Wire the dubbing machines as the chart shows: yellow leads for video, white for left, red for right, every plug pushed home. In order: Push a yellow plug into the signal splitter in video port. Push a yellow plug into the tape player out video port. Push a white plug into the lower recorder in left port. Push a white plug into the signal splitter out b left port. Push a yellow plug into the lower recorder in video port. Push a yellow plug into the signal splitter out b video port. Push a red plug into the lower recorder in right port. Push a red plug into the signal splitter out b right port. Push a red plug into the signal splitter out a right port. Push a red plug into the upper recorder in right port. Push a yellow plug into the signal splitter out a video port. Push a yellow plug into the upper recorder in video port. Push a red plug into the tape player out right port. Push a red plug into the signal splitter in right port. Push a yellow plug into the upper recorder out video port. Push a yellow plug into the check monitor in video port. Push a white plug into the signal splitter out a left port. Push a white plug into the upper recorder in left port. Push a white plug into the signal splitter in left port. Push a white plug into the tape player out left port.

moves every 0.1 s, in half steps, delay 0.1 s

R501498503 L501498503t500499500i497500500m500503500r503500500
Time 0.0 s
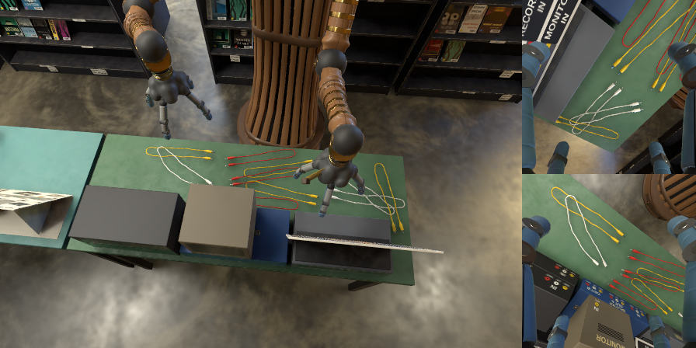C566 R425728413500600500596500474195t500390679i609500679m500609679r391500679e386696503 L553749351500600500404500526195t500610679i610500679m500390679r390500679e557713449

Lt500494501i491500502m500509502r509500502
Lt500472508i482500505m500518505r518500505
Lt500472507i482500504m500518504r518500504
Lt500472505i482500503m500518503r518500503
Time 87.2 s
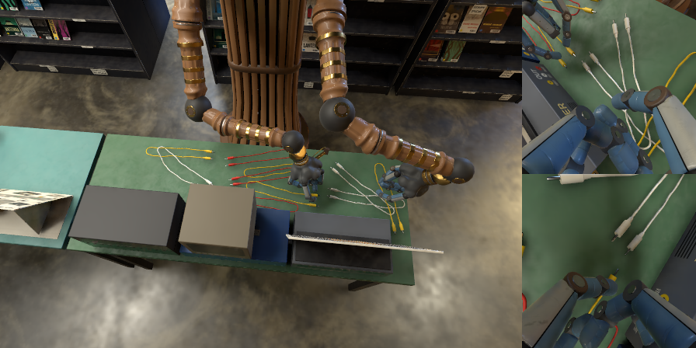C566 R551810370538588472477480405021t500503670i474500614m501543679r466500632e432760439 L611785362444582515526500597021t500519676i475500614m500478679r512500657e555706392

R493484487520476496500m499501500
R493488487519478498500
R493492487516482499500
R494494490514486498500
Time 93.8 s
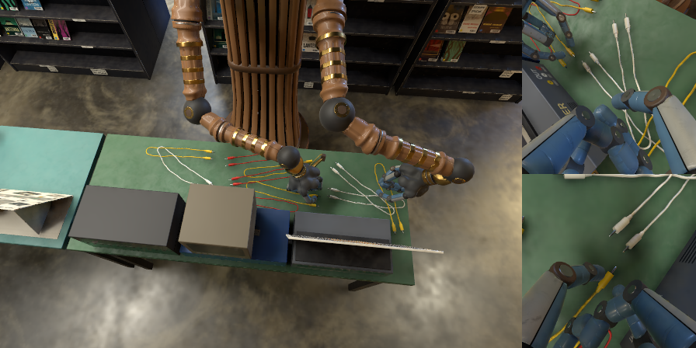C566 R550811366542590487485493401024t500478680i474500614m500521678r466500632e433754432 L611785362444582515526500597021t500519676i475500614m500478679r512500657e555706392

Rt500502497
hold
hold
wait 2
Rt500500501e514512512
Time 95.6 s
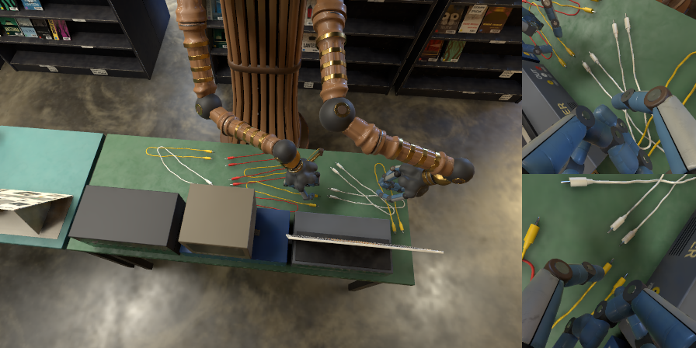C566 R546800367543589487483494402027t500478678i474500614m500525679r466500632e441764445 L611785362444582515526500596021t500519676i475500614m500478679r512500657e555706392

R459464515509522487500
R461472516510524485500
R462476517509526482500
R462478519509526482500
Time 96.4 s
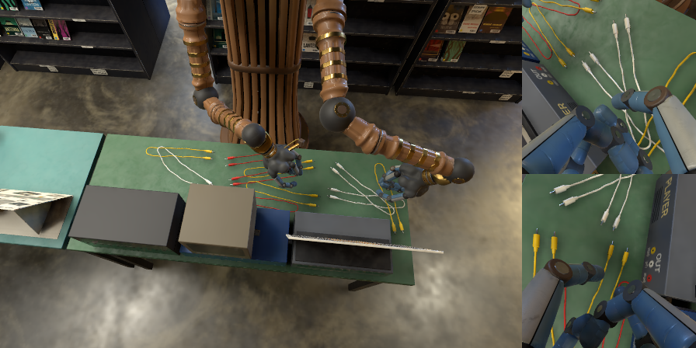C566 R529787374557579479449514415027t500478678i474500614m500525679r466500632e434776465 L611785362444582515526500597021t500519676i475500614m500478679r512500657e556706392

R456480525508524484500
R455482527508524484500
R453484526508526484500
R454486529508526484500
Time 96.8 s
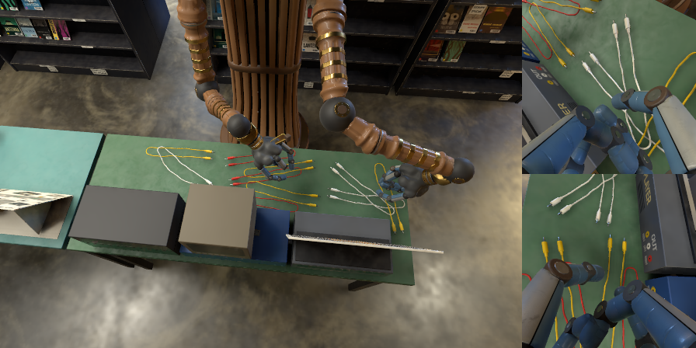C566 R519783379562573472436527428027t500478678i474500614m500525679r466500632e434781479 L611785362444582515526500597021t500519676i475500614m500478679r512500657e556706392

R452486530508526484500
R451486531509526482500
R450486533509526482500
R449488535510524485500
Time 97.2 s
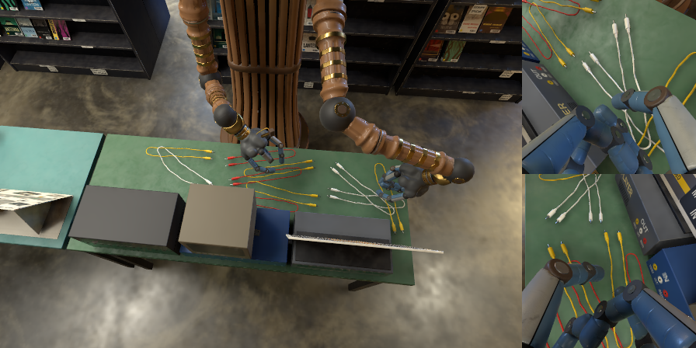C566 R508780385565567464427540444027t500478678i474500614m500525679r466500632e436784496 L611785362444582515526500597021t500519676i475500614m500478679r512500657e556706392

R447490534510524485500
R446492536508526484500
R447492538508526484500
R445492542508526484500
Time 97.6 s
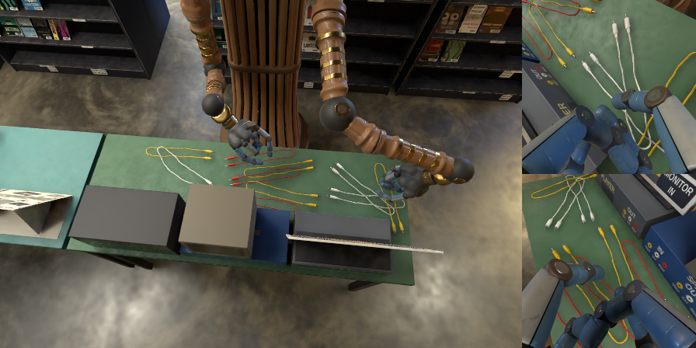C566 R497778392565562455424553462027t500478678i474500614m500525679r466500632e440784513 L611785362444582515526500596021t500519676i475500614m500478679r512500657e556706392

R444494541508526484500
R443494543508526484500
R441494542508526484500e508486569
R442496545508524484500e490484569
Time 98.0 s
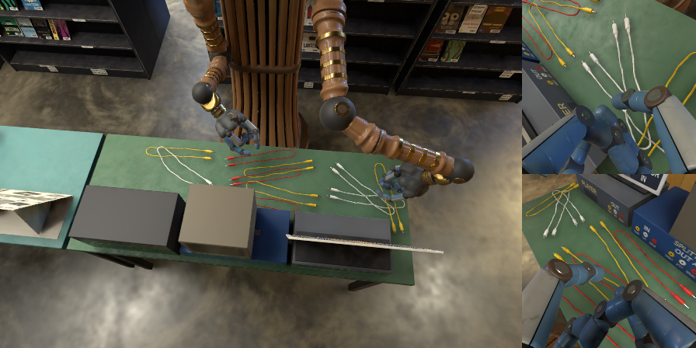C566 R484776401562557446426564481027t500478678i474500614m500525679r466500632e447782531 L611785362444582515526500597021t500519676i475500614m500478679r512500657e556706392

R443498547510524485500e496480570
R445500544509524487500e496478567
R450500538506522487500
R458500530505516489500e504482545
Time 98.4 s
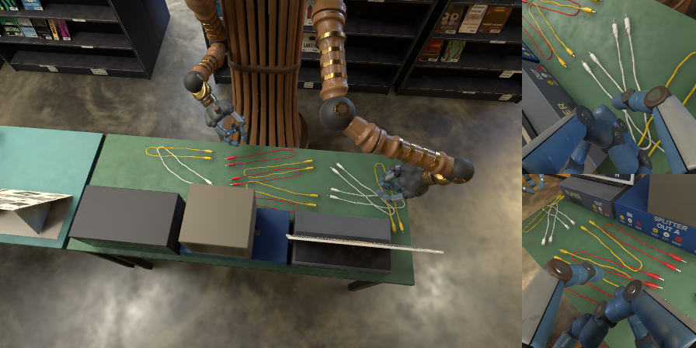C566 R472776410558554439432573499027t500478678i474500614m500525679r466500632e446777547 L611785362444582515526500596021t500519676i475500614m500478679r512500657e556706392

R469500522504512491500e496488531
R482500513
hold
R499498502500502500500
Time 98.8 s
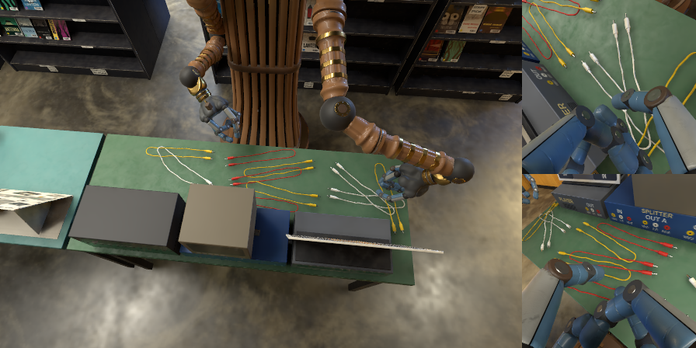C566 R466775414556552436436576506027t500478678i474500614m500525679r466500632e446774555 L611785362444582515526500597021t500519676i475500614m500478679r512500657e556706392

hold
hold
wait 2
R496500503
hold
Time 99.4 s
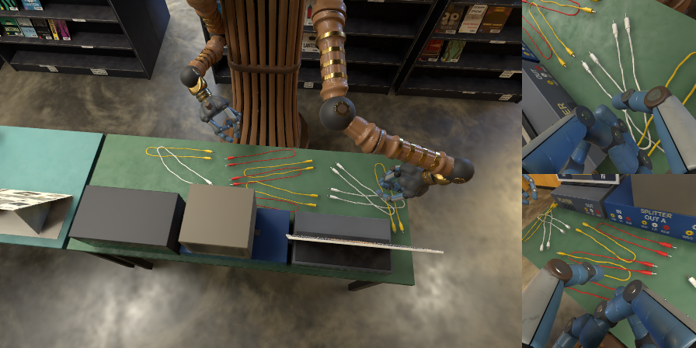C566 R466775414556552436436576507027t500478678i474500614m500525679r466500632e446774556 L611785362444582515526500597021t500519676i475500614m500478679r512500657e556706392

hold
R499500502
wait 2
Lt500504502i501500508m500495502r496500504
Lt500526509i523500543m500474507r467500523
Lt500549511i594500572m500450508r407500529
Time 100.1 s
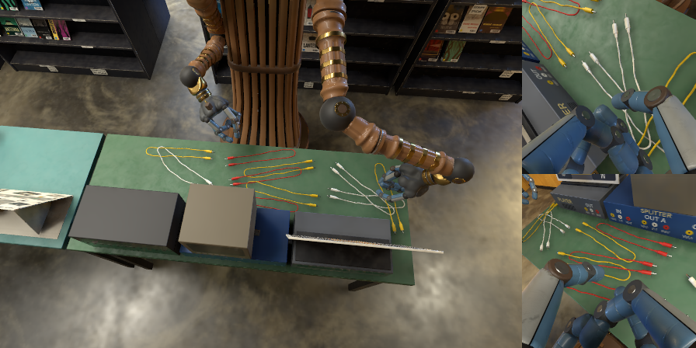C566 R466776414556552436436576507027t500478678i474500614m500525679r466500632e446774556 L611785362444582515526500597022t500520676i475500615m500477679r511500658e556706392

Lt500567504i652500544m500433501r371500506
Lt500560495i642500501m500438493r381500479
Lt500540492m500459491
Lt500521494
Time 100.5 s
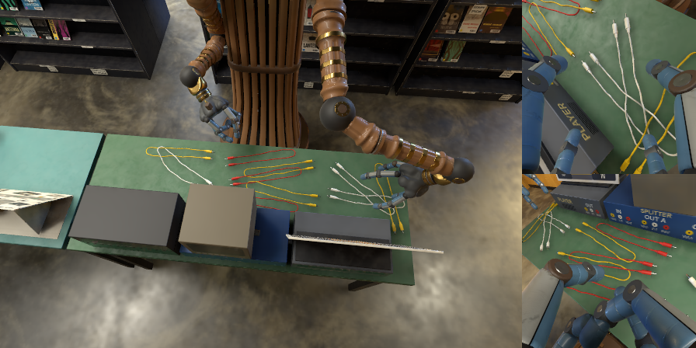C566 R466776414556552436436576507027t500478678i474500614m500525679r466500632e446774556 L611785362444582515526500597160t500590685i610500680m500410685r386500679e556706392

Li513500490r489500491
hold
hold
L494498504t500498500m500501500
